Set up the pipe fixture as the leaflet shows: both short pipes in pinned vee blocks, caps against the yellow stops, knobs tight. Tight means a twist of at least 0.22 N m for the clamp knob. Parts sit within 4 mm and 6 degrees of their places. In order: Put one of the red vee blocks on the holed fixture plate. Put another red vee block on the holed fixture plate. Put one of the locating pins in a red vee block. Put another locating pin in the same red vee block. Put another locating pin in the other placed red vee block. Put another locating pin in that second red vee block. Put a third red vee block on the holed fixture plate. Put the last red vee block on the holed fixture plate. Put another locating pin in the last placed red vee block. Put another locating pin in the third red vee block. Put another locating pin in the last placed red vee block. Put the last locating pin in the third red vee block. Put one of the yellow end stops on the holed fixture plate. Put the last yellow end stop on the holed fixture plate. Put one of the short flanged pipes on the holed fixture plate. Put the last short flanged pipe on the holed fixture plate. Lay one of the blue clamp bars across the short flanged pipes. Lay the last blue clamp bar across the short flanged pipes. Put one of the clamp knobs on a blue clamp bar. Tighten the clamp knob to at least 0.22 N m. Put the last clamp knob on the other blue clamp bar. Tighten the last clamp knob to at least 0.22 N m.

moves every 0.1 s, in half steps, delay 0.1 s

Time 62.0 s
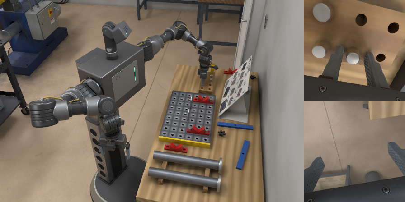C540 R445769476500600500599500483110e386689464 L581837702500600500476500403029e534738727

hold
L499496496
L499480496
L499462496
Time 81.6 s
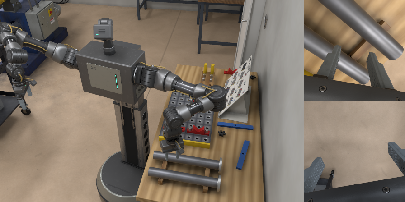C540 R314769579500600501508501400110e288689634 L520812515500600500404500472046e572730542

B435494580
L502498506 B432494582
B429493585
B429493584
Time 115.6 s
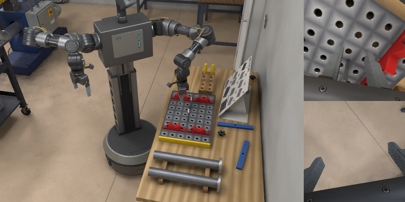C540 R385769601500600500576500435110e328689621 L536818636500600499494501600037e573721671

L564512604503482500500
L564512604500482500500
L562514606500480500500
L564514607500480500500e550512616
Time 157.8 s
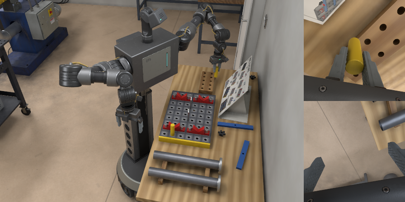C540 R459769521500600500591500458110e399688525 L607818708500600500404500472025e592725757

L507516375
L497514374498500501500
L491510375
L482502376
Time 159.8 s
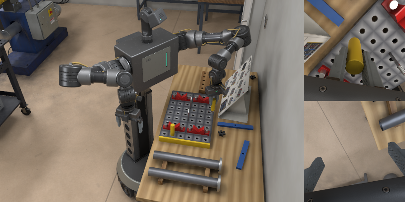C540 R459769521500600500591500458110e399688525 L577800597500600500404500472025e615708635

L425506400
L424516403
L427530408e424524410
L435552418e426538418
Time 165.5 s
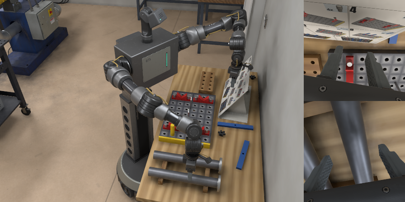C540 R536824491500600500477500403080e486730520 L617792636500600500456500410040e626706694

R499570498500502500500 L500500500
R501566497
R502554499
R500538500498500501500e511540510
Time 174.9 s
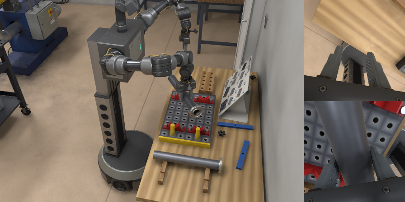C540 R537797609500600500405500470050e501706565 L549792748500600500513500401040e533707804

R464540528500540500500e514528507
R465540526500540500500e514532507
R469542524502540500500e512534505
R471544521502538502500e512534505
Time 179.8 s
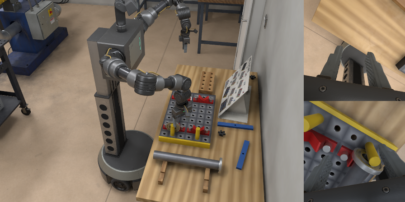C540 R530811565500600500416500445080e480715541 L549792748500600500513500401040e533707804

R523524413500458500500
R523524411500458500500e498526494
R523524413498458498500e502530496
R521522413498458498500e506534498
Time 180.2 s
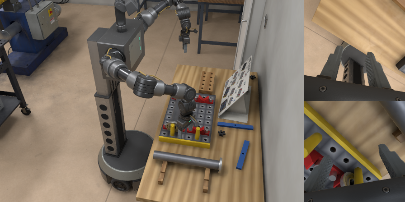C540 R535815548499600501435500424080e480720540 L549792748500600500513500401040e533707804

R523520411498458498500e514528505
R523520413500458500500e523534511
R523520413500460500500e531536518
R520520421498462500500e533542522
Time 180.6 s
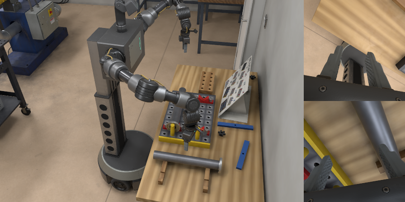C540 R539819531500600501458500409080e484726542 L549791748500600500513500401040e533707804

R517518435498468500500
R510514456498478500500
R505506478
hold
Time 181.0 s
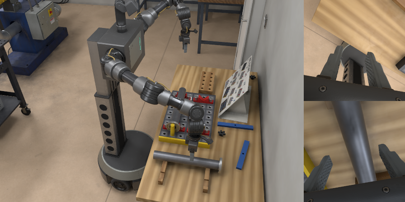C540 R542822520500600500476500403080e489731546 L549792748500600500513500401040e533707804

hold
R500500500500500500500
hold
hold
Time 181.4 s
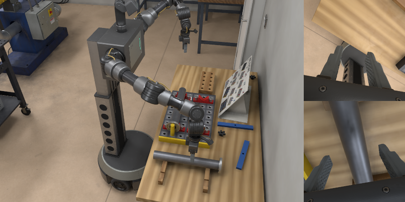C540 R542822520500600500476500403080e490732546 L549792748500600500513500401040e533707804

hold
hold
hold
R500500498
hold
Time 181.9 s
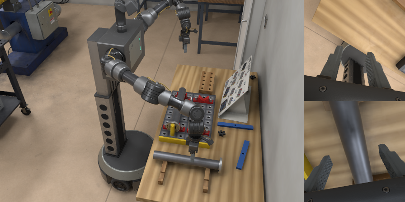C540 R542822520500600500476500403080e490732546 L549792748500600500513500401040e533707804

hold
hold
R502524500
R502548500e509542511
R502570500e515560515
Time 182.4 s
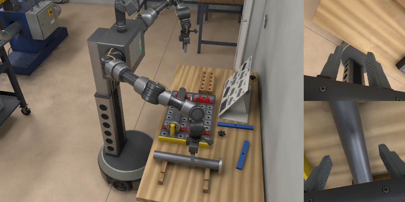C540 R542825519500600500476500403080e491735547 L549791748500600500513500401040e533707804

R504568500e515556517
R504556500e513544517
R502540500e509532515
R500520500e504516508
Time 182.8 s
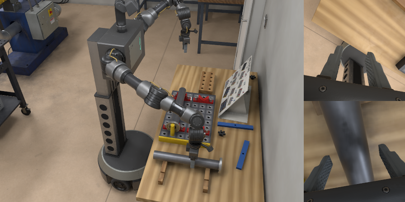C540 R543837519500600500476500403080e494744550 L549792748500600500513500401040e533707804

Re502508504
hold
R500500500500500500460
R500500500500500500460
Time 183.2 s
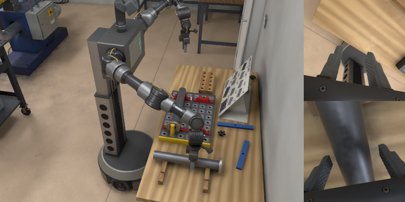C540 R543839519500600500476500403080e494745551 L549792748500600500513500401040e533707804

R500500500500500500460
R500500500500500500460
R500500500500500500460
R500500500500500500490
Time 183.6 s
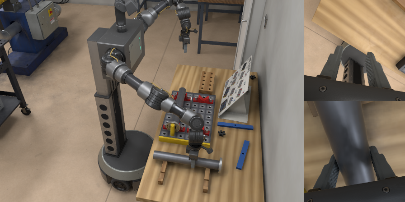C540 R543839519500600500476500403050e494745551 L549792748500600500513500401040e533707804

R500496500500500500490
R500482500500500500490
R500464500
R500448500
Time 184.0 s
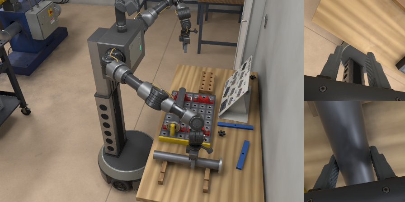C540 R543838519499600500476500403051e494745551 L549792748500600500513500401040e533707804

R500444502
R498454504
hold
hold
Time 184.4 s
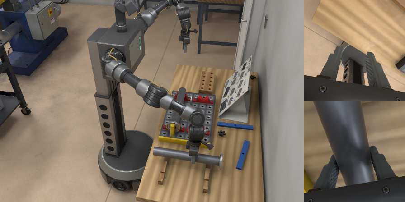C540 R543830519500600500476500403051e492738548 L549791748500600500513500401040e533707804

R500496500
hold
hold
R501470522500512498500
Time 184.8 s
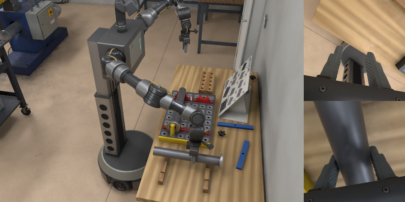C540 R543830519499600500476500403051e492738548 L549792748500600500513500401040e533707804

R504450542500524498500
R507430562500534498500
R506424570500536500500
R508422577500538500500e488448493
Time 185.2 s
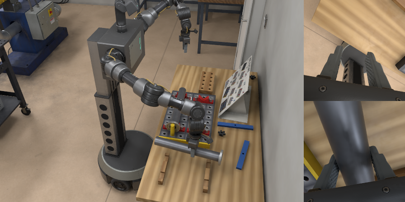C540 R544820529500600500457500410050e487731544 L549791748500600500513500401040e533707804

R510424581500540500500e500444504
R512430583500540500500e505444510
R513438587502540500500e511440519
R517450591502538500500e519450525
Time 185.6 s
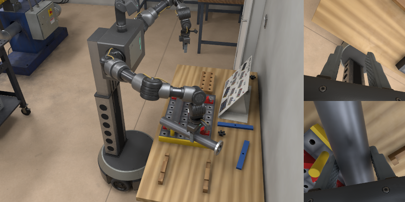C540 R546808544500600499433500426050e488721545 L549792748500600500513500401040e533707804

R521462595502538500500e526460531
R525474599500538500500e534478536
R527480602500540500500e538478542
R527484602500538500500e540478546
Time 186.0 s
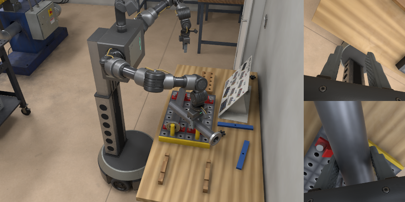C540 R551803562500600499415500448050e493716552 L549792748500600500513500401040e533707804

R527484600502538500500e542486548
R527484598500538500500e541486552
R527486600500540500500e543486558
R527488600500538500500e543490560
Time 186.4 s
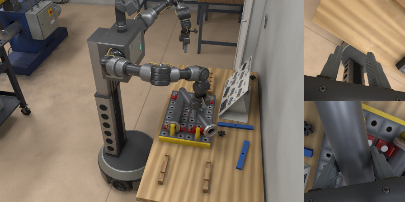C540 R556802579500600500405500470050e499714559 L549792748500600500513500401040e533707804

R527490600500538500500e541492562
R527500598500538498500e541494566
R527512594500538498500e541506566
R522534579502538500500e537530556
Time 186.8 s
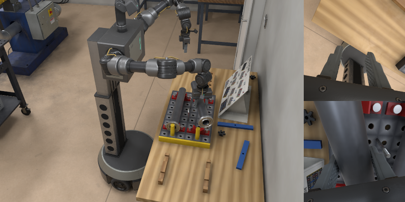C540 R562803600500600499400500501050e509714574 L549792748500600500513500401040e533707804

R517552561502536500500e532546544
R508560536500530500500e523548529
R503552516500522498500e513540515
R500528504e504522502
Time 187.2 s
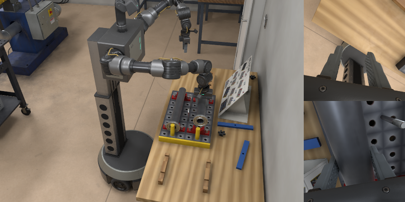C540 R565814608500600500403500522050e514722581 L550792748500600500513500401040e533707804

R496508500500504500500e500508498
hold
hold
hold
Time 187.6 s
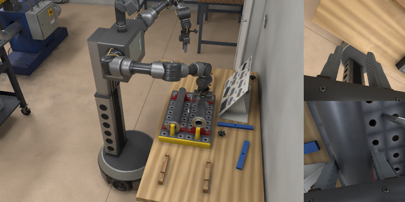C540 R564816608500600500403500524050e514724581 L549792748500600500513500401040e533707804

R498504494
R497514488
R495524488
R496528494
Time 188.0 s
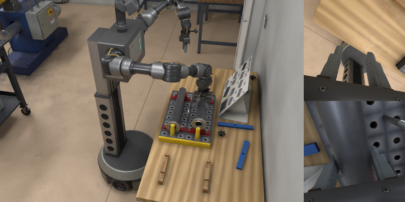C540 R564818607500600500403500524050e514725580 L549792748500600500513500401040e533707804

R498530498
R498528500
R498522502
R498514502
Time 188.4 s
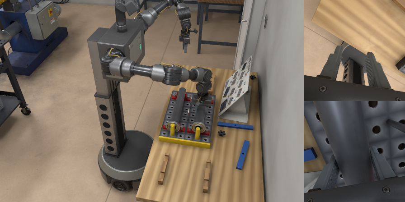C540 R564826606499600500403500524050e515731580 L549792748500600500513500401040e533707804

R498510500
R496508496
R496504494
R497498490
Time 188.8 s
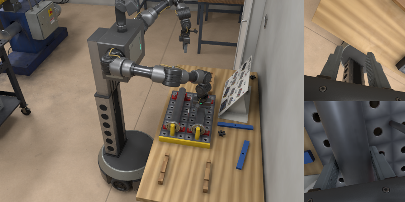C540 R564828606500600500403500524050e515732580 L549792748500600500513500401040e533707804

hold
R498498494
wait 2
R498502498500500500520
hold
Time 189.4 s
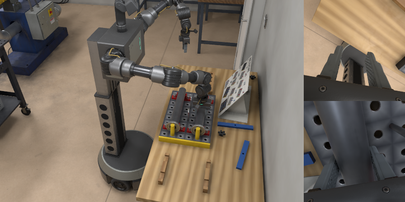C540 R563828605500600500403500524050e514733579 L549792748500600500513500401040e533707804

hold
R500502500
hold
hold
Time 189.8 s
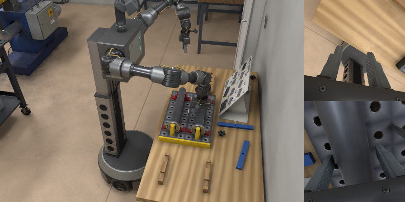C540 R563829605500600500403500524070e514733579 L549792748500600500513500401040e533707804

R498484500
R498454500
R497430484500502500500e489444483
R490424455500508500500e478442465
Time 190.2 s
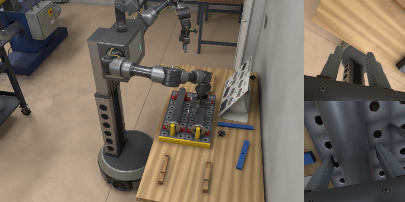C540 R563826605500600500403500524070e514731579 L549792748500600500513500401040e533707804

R480436421500512500500
R473458396500514500500
R472476382500514500500
R472484376500516500500
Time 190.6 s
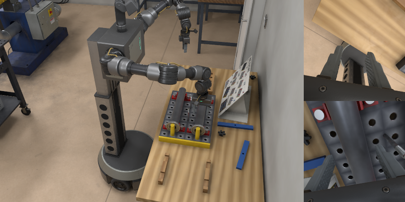C540 R560813593500600500405500530070e508722569 L549792748500600500513500401040e533707804

R474486378500516500500
R476488377500516500500e459492450
R480496377500514500500e466498460
R484506379500514500500e473502471
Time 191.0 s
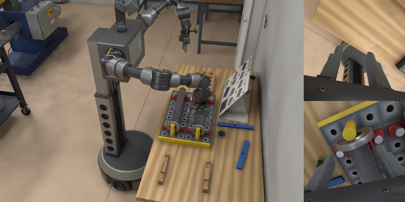C540 R555810566500600500409500541070e497720555 L549792748500600500513500401040e533707804

R488516391500514500500e483514479
R491518411498512500500
R495514442498508500500
R497508474
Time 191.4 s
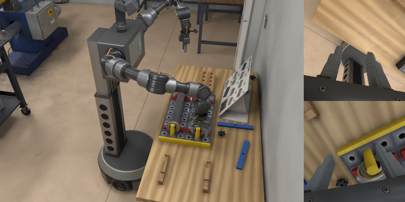C540 R553813548500600501412500548070e495722552 L549791748500600500513500401040e533707804

hold
hold
hold
B501500500
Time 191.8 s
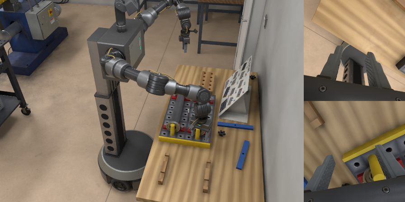C540 R553814545500600500413500549070e495723552 L549792748500600500513500401040e533707804

B507500501
B519500503
B533500506
B545500508
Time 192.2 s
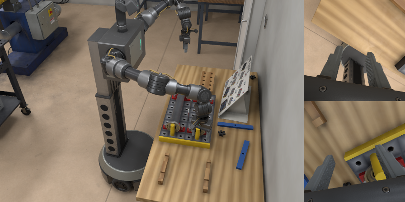C540 R557813544501600500412501548070e503723550 L552791747501600500513500401040e539707803

B554501510
B560501511
B563501510
B564500509
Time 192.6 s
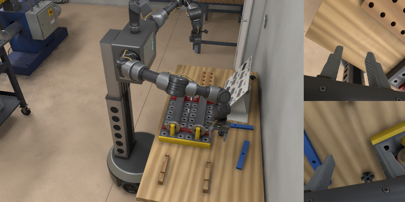C540 R582814541500600500411500546070e523723547 L571792744500600500516500401040e553707800

B559501510
B552501510
B540500507
B528500502
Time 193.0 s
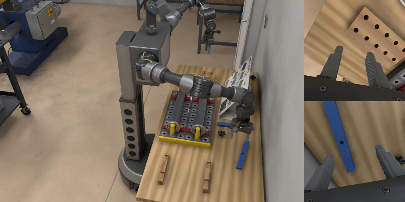C540 R613814538500600500410500543070e555723542 L596792741500600500519500402040e577707796

B514500502
hold
hold
hold
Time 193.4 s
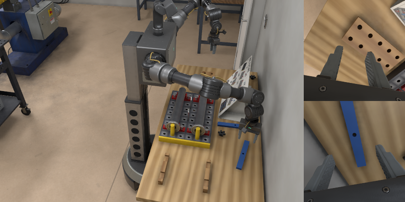C540 R618814537500600500410500543070e559723541 L600792740500600500520500402040e580707795

hold
hold
hold
hold
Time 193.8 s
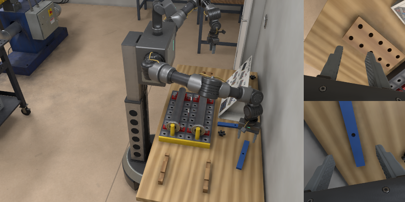C540 R617814538500600500410500543070e559723541 L600792740500600500520500402040e580707795

hold
hold
hold
R500528500500500500481
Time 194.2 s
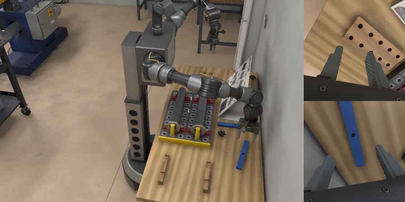C540 R617814538500600500410500543070e559723541 L600791740500600500520500402040e580707795

R500558500
R498588500
R500598498
R500592498
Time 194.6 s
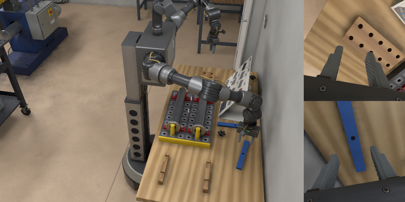C540 R617825538500600500410500543051e561733542 L600791740500600500520500402040e580707795

R500572498
R500540500
hold
hold
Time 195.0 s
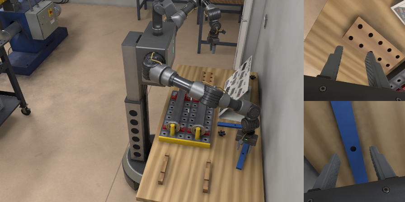C540 R617837537500600500410500543051e562740544 L600792740500600500520500402040e580707795

hold
hold
R504520500
R506540499
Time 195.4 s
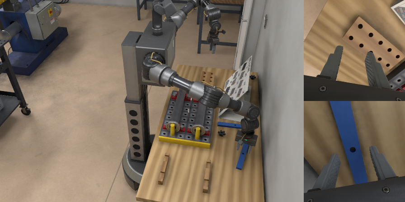C540 R617837537500600500410500543051e562740544 L600792740500600500520500402040e580707795

R504548500
R502538498
R500522500
hold
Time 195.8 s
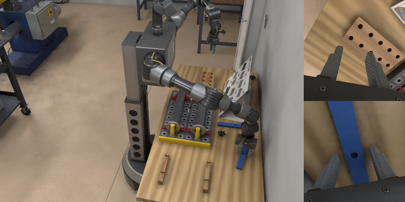C540 R618845537500600500410500543051e564745547 L600792740500600500520500402040e580707795

hold
R500500500500500500460
R500500500500500500460
R500500500500500500460
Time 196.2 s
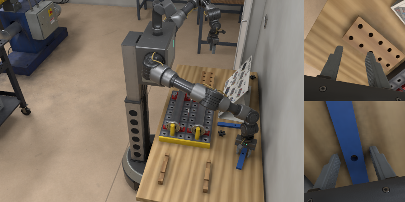C540 R618846537500600500410500543051e564746547 L600792740500600500520500402040e580707795

R500500500500500500464
hold
hold
R500496500
R500482500
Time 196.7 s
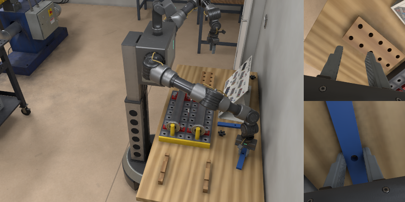C540 R618846537500600500410500543029e564746548 L600792740500600500520500402040e580707795

R500464500
R500454500
R498454500
R498470502
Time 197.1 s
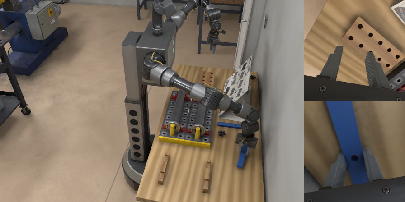C540 R618840537500600500410500543029e563741545 L600792740500600500520500402040e580707795

hold
hold
hold
R500498500
